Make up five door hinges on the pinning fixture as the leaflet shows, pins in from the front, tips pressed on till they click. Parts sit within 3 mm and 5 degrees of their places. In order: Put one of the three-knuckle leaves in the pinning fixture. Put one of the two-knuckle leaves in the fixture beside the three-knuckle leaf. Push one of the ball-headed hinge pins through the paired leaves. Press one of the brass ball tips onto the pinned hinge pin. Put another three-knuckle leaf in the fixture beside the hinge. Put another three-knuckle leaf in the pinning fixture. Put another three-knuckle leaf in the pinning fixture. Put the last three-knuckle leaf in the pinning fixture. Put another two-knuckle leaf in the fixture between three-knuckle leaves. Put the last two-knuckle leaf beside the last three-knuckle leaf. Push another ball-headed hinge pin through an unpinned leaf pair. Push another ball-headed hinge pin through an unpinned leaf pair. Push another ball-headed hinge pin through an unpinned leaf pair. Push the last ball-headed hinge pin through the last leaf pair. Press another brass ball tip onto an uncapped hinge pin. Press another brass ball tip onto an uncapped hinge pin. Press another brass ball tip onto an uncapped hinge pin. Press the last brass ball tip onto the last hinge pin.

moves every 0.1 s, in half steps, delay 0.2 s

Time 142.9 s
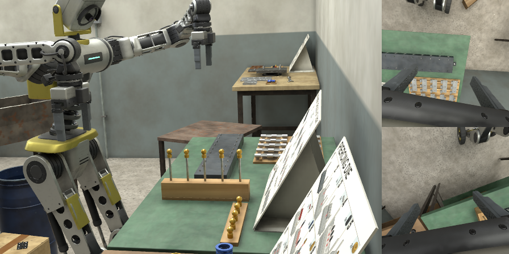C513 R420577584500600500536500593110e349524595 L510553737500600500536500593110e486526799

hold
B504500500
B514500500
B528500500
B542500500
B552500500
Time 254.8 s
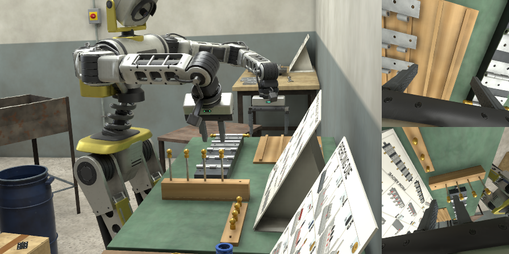C513 R510579565510585552402500520033e442532572 L569611701498600500402498520110e545545767

L593500499500502497500
L589504498
L565524500
L540544503
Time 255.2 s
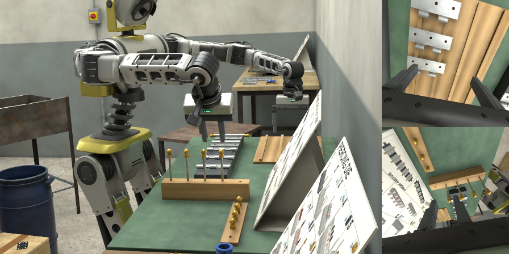C513 R510579565510585552402500520033e442532572 L589611701499600500402499521110e548546757

L518550504
L504544504
L499530501
L499522499
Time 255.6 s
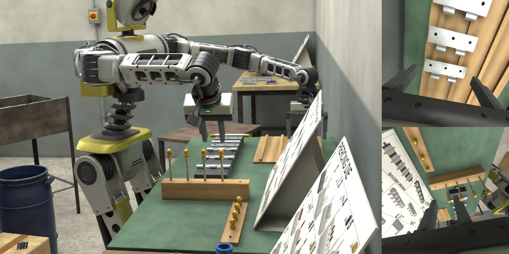C513 R510579565510585552402500520033e442532572 L597619702499600500402499521110e548550752

L499518499
L499516501
L500510503
hold
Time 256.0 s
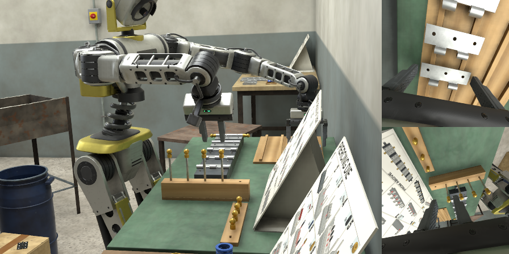C513 R510579565510585552402500520033e442532572 L597625702500600500402500521110e548552751

hold
hold
L500498497
L500496494500500500481
hold
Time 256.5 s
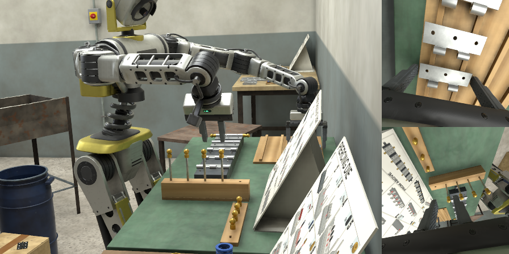C513 R510579565510585552402500520033e442532572 L597625702500600500402500521110e548552751

hold
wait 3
L500478500
L499456499
L490442496
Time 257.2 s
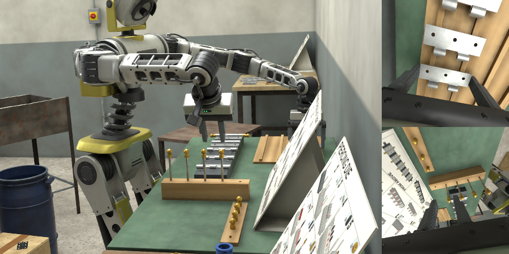C513 R510579565510585552402500520033e442532572 L597623701500600500402500521100e548551751

L476440493
L450462485
L428488476
L418498472
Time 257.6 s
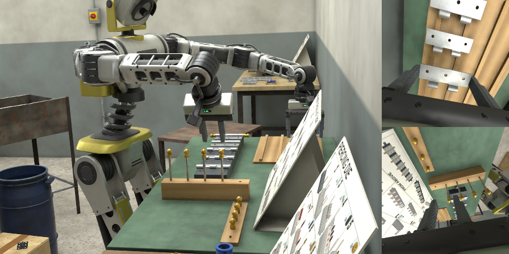C513 R510579565510585552402500520033e442532572 L591612699500600500402500521100e548546756

L416498471
L414498471
L412498469500498503500
L414500471
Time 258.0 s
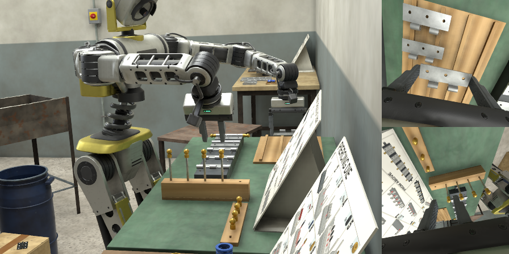C513 R510579565510585552402500520033e442532572 L575611694500600500402500521100e547547760

L412502472500500500500
L412500472e504500484
L414498471
L416496471
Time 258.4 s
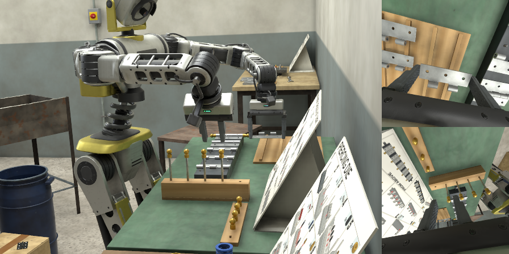C513 R510579565510585552402500520033e442532572 L553612687500600500402500520100e548547758

L416498474
L414498477
L414500477
L425506476
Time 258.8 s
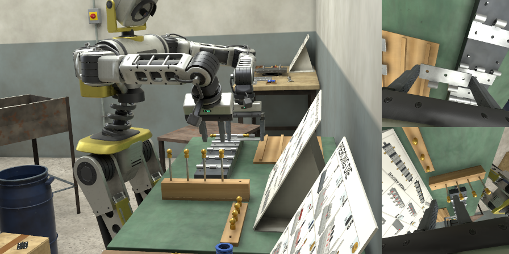C513 R510579565510585552402500520033e442532572 L537611682500600500402500520100e549549751

L438514481
L459524488
L479526493
L491516497
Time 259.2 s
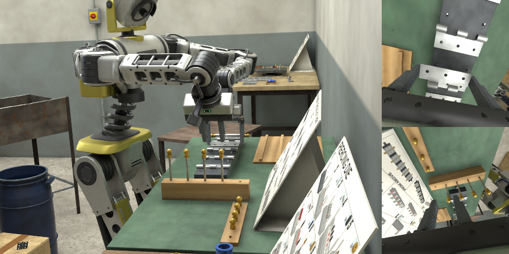C513 R510579565510585552402500520033e442532572 L521613677500600500402500520100e548553743

hold
L500500500
hold
L500500500500498500500
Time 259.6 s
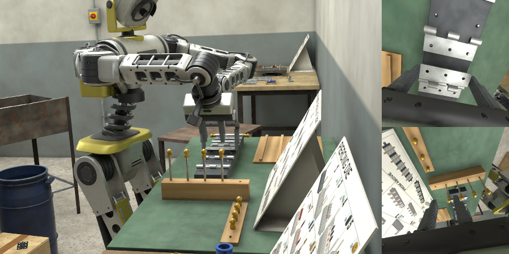C513 R510579565510585552402500520033e442532572 L519616676500600500402500520100e548555742

hold
hold
L504500501
L507500504
hold
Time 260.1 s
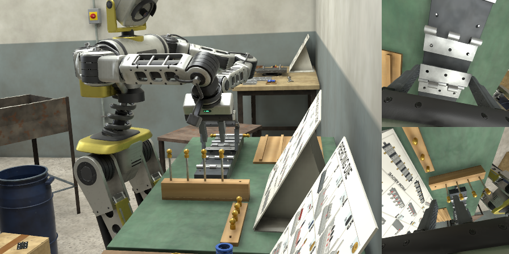C513 R510579565510585552402500520033e442532572 L519617677500600500402500519100e548555743

L501500501500502500500
hold
hold
hold
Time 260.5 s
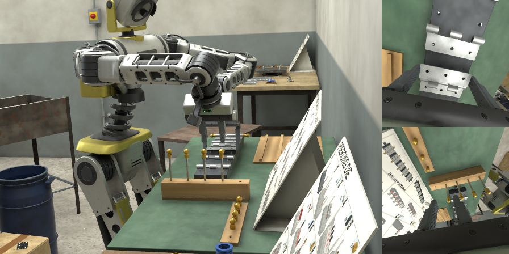C513 R510579565510585552402500520033e442532572 L520617677500600500402500520100e548555743

L500500500
L499502501
L499506501
L500508500
L500506500
L500506500
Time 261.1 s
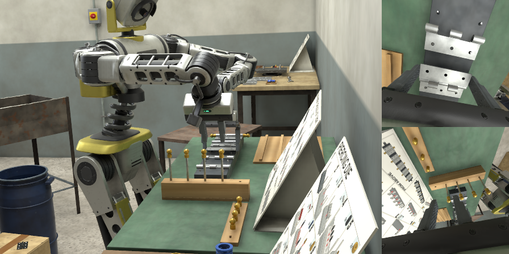C513 R510579565510585552402500520033e442532572 L520618677500600500402500520100e548555744

L500506500
L500506500
L500506500
L500506503
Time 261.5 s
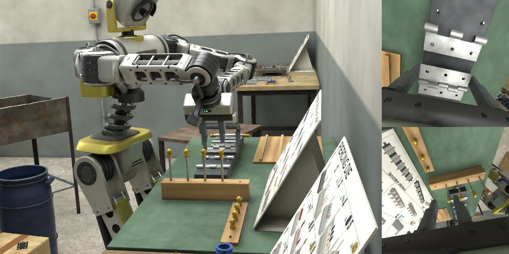C513 R510579565510585552402500520033e442532572 L520619677500600500402500520100e548556743

L500506503
L500504503
hold
hold
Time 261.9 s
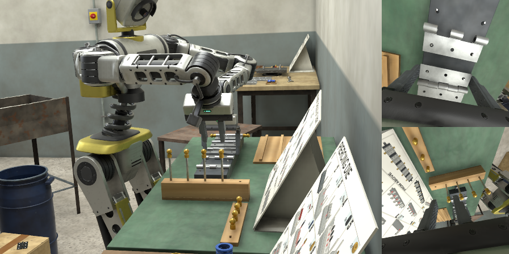C513 R510579565510585552402500520033e442532572 L520620677500600500402500520100e547556744

L501502501500500500514
hold
hold
hold
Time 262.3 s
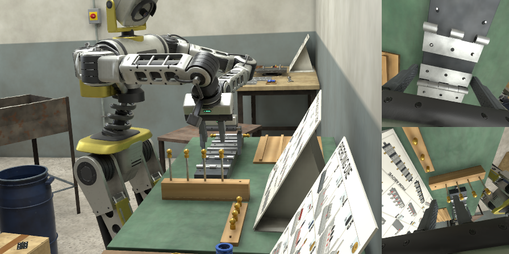C513 R510579565510585552402500520033e442532572 L520621677500600500402500520110e547556744

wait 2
L500476500
L504454501
L527452504
L552462507
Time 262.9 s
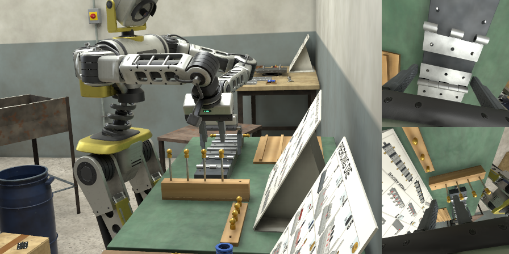C513 R510579565510585552402500520033e442532572 L521615677500600499402500520110e548554744

L576478508
L591492508
L595498509
L595500512
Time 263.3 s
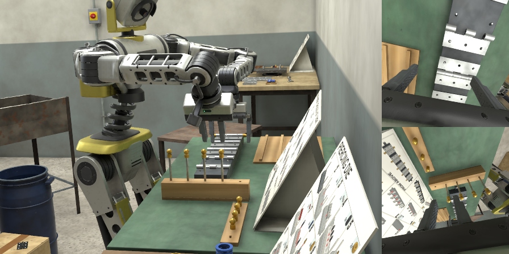C513 R510579565510585552402500520033e442532572 L536610679499600500402500520110e549549750

L595500512501500499500e501484510
L595498512
L595498509
L596500508
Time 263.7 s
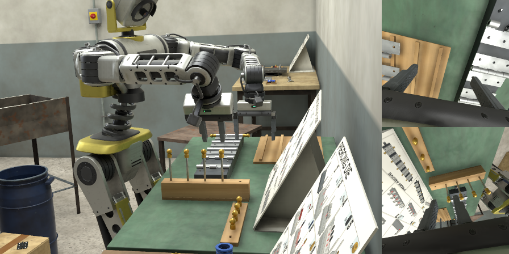C513 R510579565510585552402500520033e442532572 L554610681499600500402499520110e549547753

L595500509
L593500511
L595500509
L589506506
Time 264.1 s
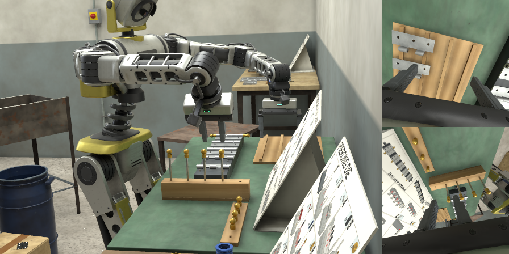C513 R510579565510585552402500520033e442532572 L578610684499600500402499520110e549546749

L566524504
L538544501
L517548500
L506542500
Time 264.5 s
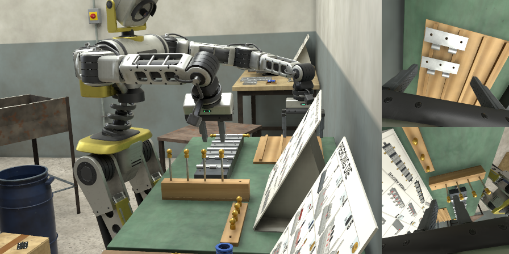C513 R510579565510585552402500520033e442532572 L592613685499600500402499520110e549548741

L500532500
L500522500
L499518499
L499518499
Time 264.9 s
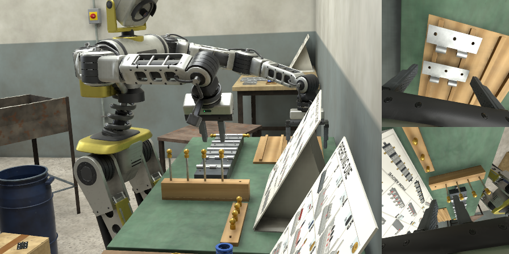C513 R510579565510585552402500520033e442532572 L594622685500600500402500520110e549552739

L500510500
hold
L500500500
L500500500
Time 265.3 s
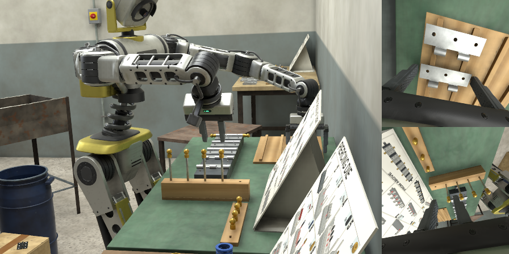C513 R510579565510585552402500520033e442532572 L594624685500600500402500520110e548553738

hold
hold
L499502501500502500481
hold
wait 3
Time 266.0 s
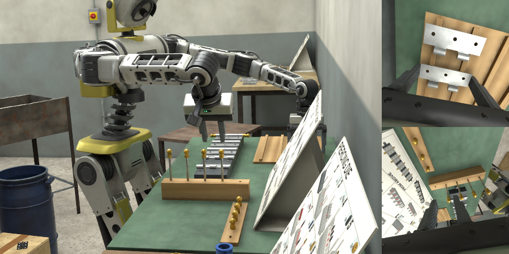C513 R510579565510585552402500520033e442532572 L593625685500600500402500521100e548553739

hold
L500478500
L499456499
L489438494
L472438492
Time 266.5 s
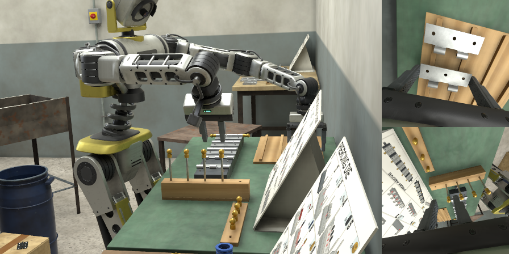C513 R510579565510585552402500520033e442532572 L593618685500600500402500521100e549551740

L446460478
L423486467
L412498464
L414498465
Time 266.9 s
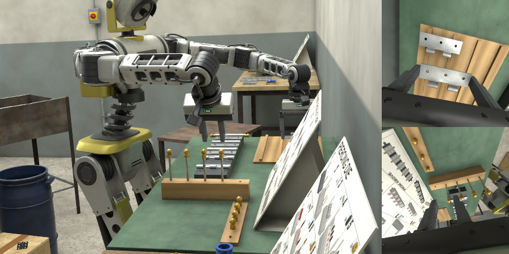C513 R510579565510585552402500520033e442532572 L582611680500600500402500521100e549547744

L415498464
L413498462499498501500
L413500462
L415500461
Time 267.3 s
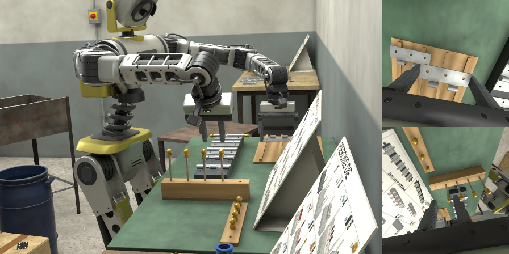C513 R510579565510585552402500520033e442532572 L560611671500600500402500520100e549548743

L416502462
L415502464
L413500462
L413500462e494502452
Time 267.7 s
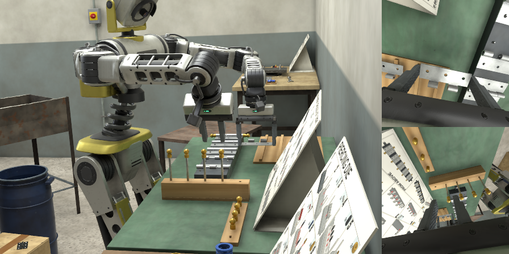C513 R510579565510585552402500520033e442532572 L544611664500600500402500520100e549550736

L415500464
L418498467
L426504472
L438514478
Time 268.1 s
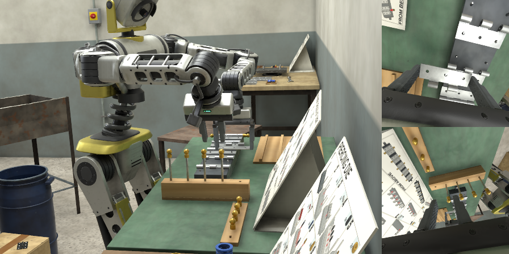C513 R510579565510585552402500520033e442533572 L525611656500600500402500520100e547551725

L457524483
L476526490
L490516496
hold
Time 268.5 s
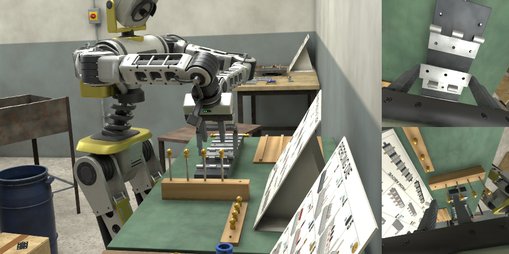C513 R510579565510585552402500520033e442533572 L515616652500600500402500520100e544554718

hold
hold
L501500501500498500500
L503502503
hold
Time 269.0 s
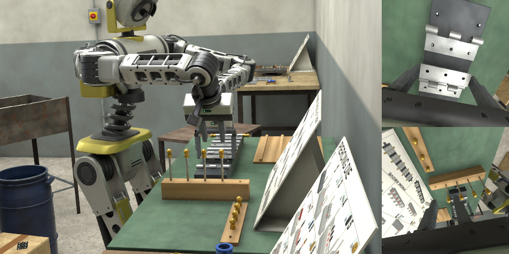C513 R510579565510585552402500520033e442533572 L515616652500600500402500519100e544555718

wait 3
L500502500
L500504500
L500506500
L500506500
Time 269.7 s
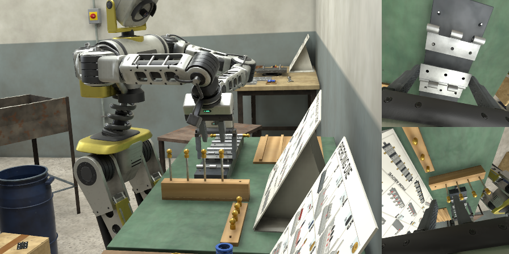C513 R510579565510585552402500520033e442533572 L515617653500600500402500519100e544555719

L499506501
L499506501
L500506500
L501506501
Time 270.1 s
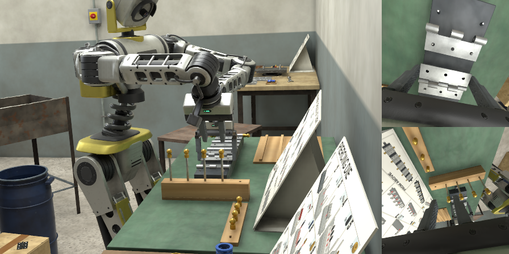C513 R510579565510585552402500520033e442533572 L515618653500600500402500519100e544556719

L501508501
L500508503
hold
hold
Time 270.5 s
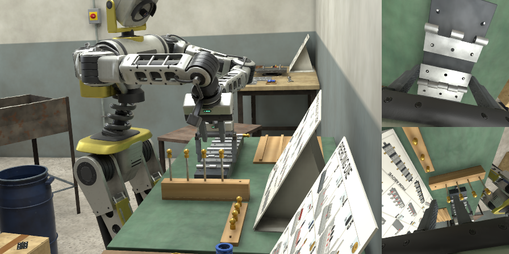C513 R510579565510585552402500520033e442533572 L515620653500600499402500520100e543556719

L500500503501500501514
hold
hold
hold
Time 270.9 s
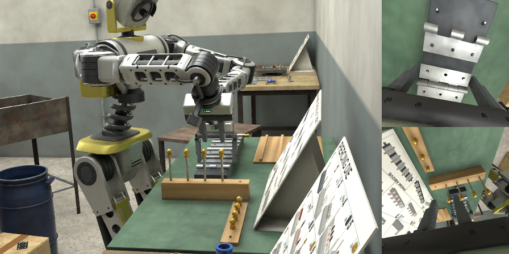C513 R510579565510585552402500520033e442533572 L515620653500600500402500520110e543556719

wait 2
L500478500
L504456501
L527452507
L554464511
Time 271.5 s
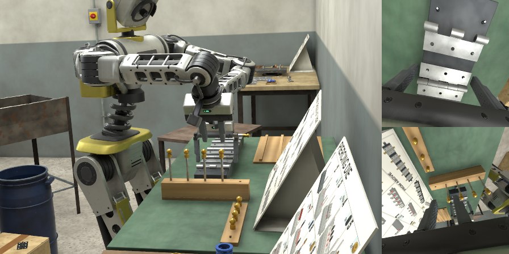C513 R510579565510585552402500520033e442533572 L515615653499600500402499520110e544554719

L575480515
L589494518
L595498518
L596498519
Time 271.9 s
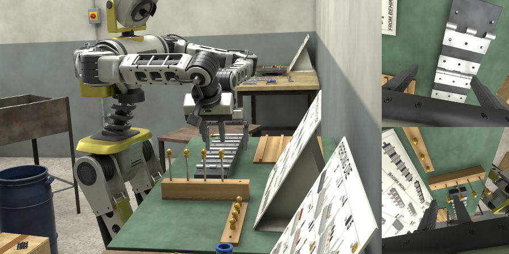C513 R510579565510585552402500520033e442533572 L531610656499600500402499520110e547550726

L598500521500500497500
L598500521
L596500519
L598502518
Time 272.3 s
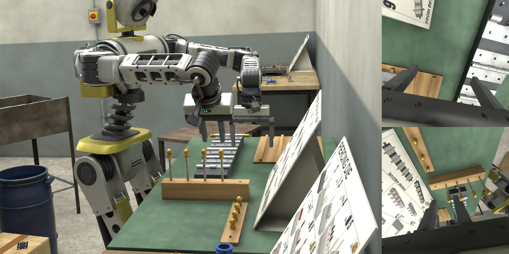C513 R510579565510585552402500520033e442533572 L552610660500600500402500520110e549548732

L598502518
L596500519
L598498521
L593504519
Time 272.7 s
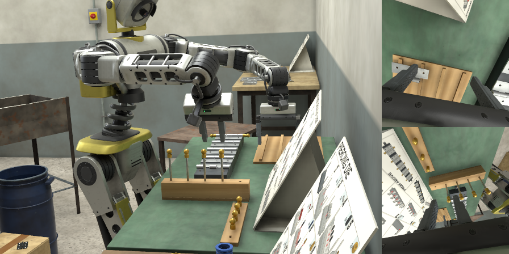C513 R510579565510585552402500520033e442533572 L571610664500600500402500520110e549547732

L568524514
L538544507
L516550504
L504542501
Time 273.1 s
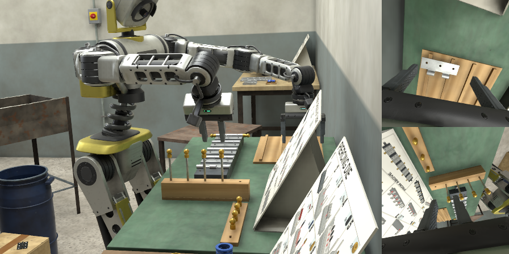C513 R510579565510585552402500520033e442533572 L589615668500600500402500520110e547549725

L500530500
L500522500
L500518500
L500516500
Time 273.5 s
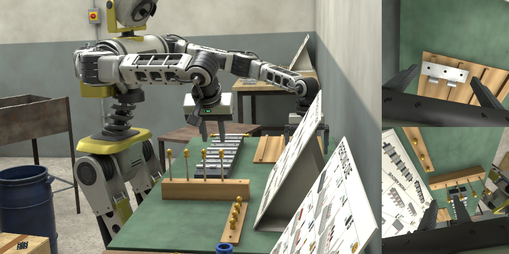C513 R510579565510585552402500520033e442533572 L590622668500600500402500520110e546553724

L500510500
hold
hold
L501500499500502500500
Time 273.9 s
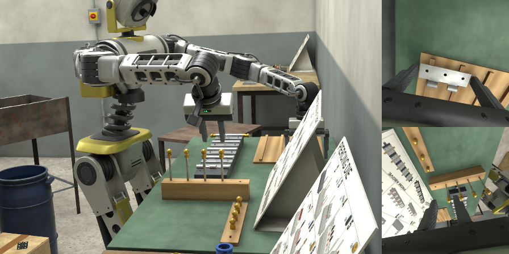C513 R510579565510585552402500520033e442533572 L590625668500600500402500520110e546554723

L503498500500504500481
hold
hold
hold
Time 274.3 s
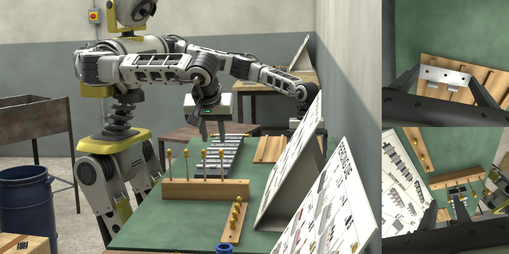C513 R510579565510585552402500520033e442533572 L590625668500600500402500521100e546554723

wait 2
L500480500
L497456500
L490440499
L479438493
L455458478
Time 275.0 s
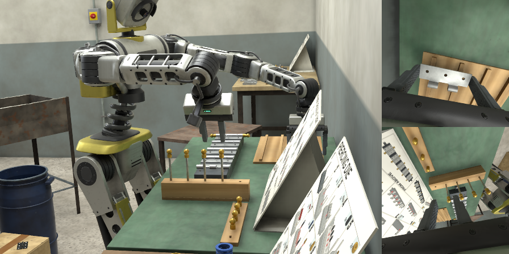C513 R510579565510585552402500520033e442533572 L590618668501600500402501521100e547550726

L432484466
L423498461
L423500458
L422502457
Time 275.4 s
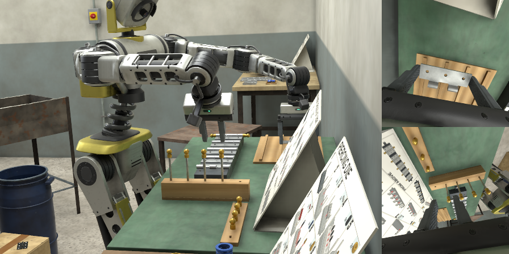C513 R510579565510585552402500520033e442533572 L578611663501600500402501521100e548548728

L421504458
L419504460499498501500
L419502460
L421498461
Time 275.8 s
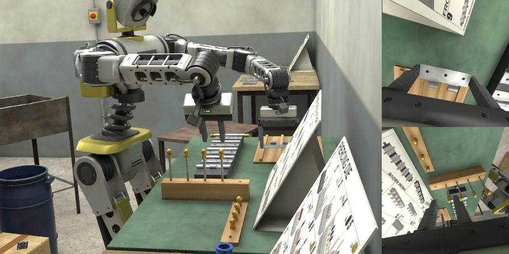C513 R510579565510585552402500520033e442533572 L561612653501600500402501521100e547549723

L423496461
L425496459
L422498459
L419498460
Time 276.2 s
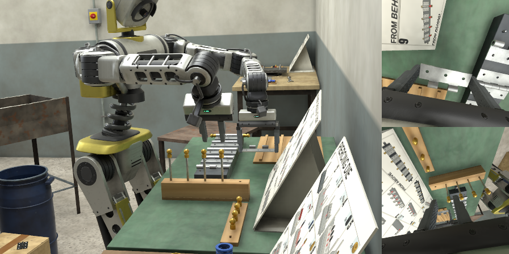C513 R510579565510585552402500520033e442533572 L543611645500600499402500520100e544550716

L419498460
L421498458
L422500459501498501500
L432504466
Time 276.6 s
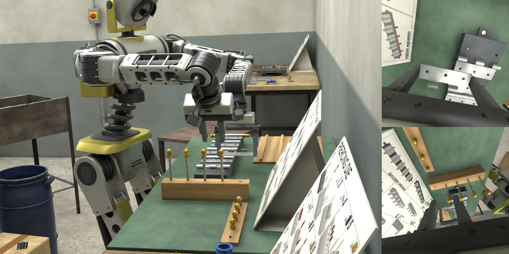C513 R510579565510585552402500520033e442533572 L526611636500600500402500520100e539551705

L445512473500500500500
L463522483
L479528490
L491518497
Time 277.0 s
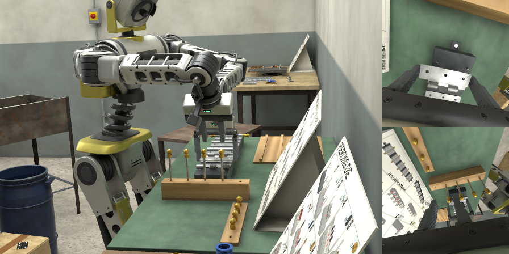C513 R510579565510585552402500520033e442533572 L512613629500600500402500520100e533553697

hold
L500500500
hold
hold
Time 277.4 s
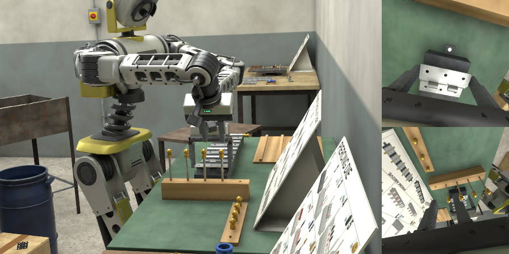C513 R510579565510585552402500520033e442533572 L510616628500600500402500520100e532554697

hold
L501500499
L500500497
hold
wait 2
